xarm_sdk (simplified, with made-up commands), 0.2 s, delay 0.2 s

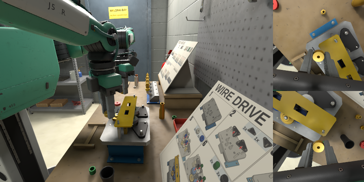R 502 -51 175, -1 0 -100, 80 -60 0, 26. L 468 155 165, 0 0 -100, 87 -49 0, 25. Base. Camera 693 -383 379, -27 90 -36, 96 27 -4
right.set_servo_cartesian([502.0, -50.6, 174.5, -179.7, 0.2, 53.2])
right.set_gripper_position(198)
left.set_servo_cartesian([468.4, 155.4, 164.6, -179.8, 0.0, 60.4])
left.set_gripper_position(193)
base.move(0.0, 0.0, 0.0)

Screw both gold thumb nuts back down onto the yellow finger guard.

right.set_servo_cartesian([507.6, -48.4, 175.1, -179.9, -0.1, 102.6])
right.set_gripper_position(3)
left.set_servo_cartesian([478.7, 157.7, 166.9, -179.8, -0.1, 111.1])
left.set_gripper_position(0)
base.move(0.2, -0.2, 0.0)
